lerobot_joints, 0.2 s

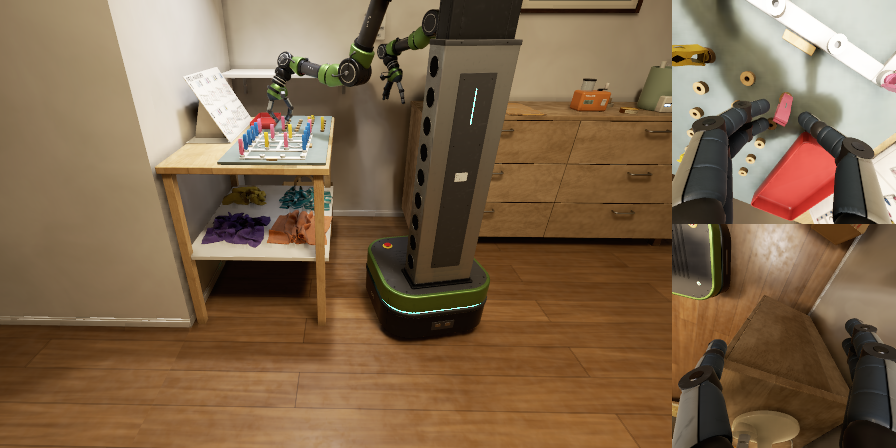R joints -23 55 21 -1 -116 4, 618 0 867, 2 -6 -100, 94 35 0, 126, tips 0 -75 146, 12 74 147, -12 74 147. L joints 44 15 84 -29 -81 -122, 415 597 830, 2 -11 -99, -21 97 -11, 31, tips 0 25 145, 12 -24 146, -12 -24 146. Torso joints 657. Base. Camera -1268 636 1188, 87 -15 -48, -17 -99 0
{"right_j1.pos": -23.4, "right_j2.pos": 54.7, "right_j3.pos": 21.0, "right_j4.pos": -1.0, "right_j5.pos": -115.7, "right_j6.pos": 4.2, "right_grip.pos": 100, "right_thumb_x.pos": 0.0, "right_thumb_y.pos": -74.9, "right_thumb_z.pos": 145.6, "right_index_x.pos": 11.5, "right_index_y.pos": 73.6, "right_index_z.pos": 146.7, "right_middle_x.pos": -11.5, "right_middle_y.pos": 73.6, "right_middle_z.pos": 146.7, "left_j1.pos": 43.9, "left_j2.pos": 14.8, "left_j3.pos": 84.1, "left_j4.pos": -28.7, "left_j5.pos": -80.7, "left_j6.pos": -121.8, "left_grip.pos": 25, "left_thumb_x.pos": 0.0, "left_thumb_y.pos": 24.6, "left_thumb_z.pos": 145.3, "left_index_x.pos": 11.5, "left_index_y.pos": -23.8, "left_index_z.pos": 146.5, "left_middle_x.pos": -11.5, "left_middle_y.pos": -23.8, "left_middle_z.pos": 146.3, "t1.pos": 656.8, "forward.pos": 0.0, "left.pos": 0.0, "turn_left.pos": 0.0}

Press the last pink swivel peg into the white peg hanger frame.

{"right_j1.pos": -23.4, "right_j2.pos": 54.7, "right_j3.pos": 20.9, "right_j4.pos": -1.0, "right_j5.pos": -115.7, "right_j6.pos": 4.3, "right_grip.pos": 100, "right_thumb_x.pos": 0.0, "right_thumb_y.pos": -74.8, "right_thumb_z.pos": 145.6, "right_index_x.pos": 11.5, "right_index_y.pos": 73.6, "right_index_z.pos": 146.8, "right_middle_x.pos": -11.5, "right_middle_y.pos": 73.6, "right_middle_z.pos": 146.8, "left_j1.pos": 43.9, "left_j2.pos": 14.7, "left_j3.pos": 83.6, "left_j4.pos": -28.8, "left_j5.pos": -80.1, "left_j6.pos": -121.5, "left_grip.pos": 25, "left_thumb_x.pos": 0.0, "left_thumb_y.pos": 25.1, "left_thumb_z.pos": 145.1, "left_index_x.pos": 11.5, "left_index_y.pos": -23.7, "left_index_z.pos": 146.5, "left_middle_x.pos": -11.5, "left_middle_y.pos": -23.9, "left_middle_z.pos": 146.3, "t1.pos": 656.8, "forward.pos": -0.1, "left.pos": 0.0, "turn_left.pos": 0.0}
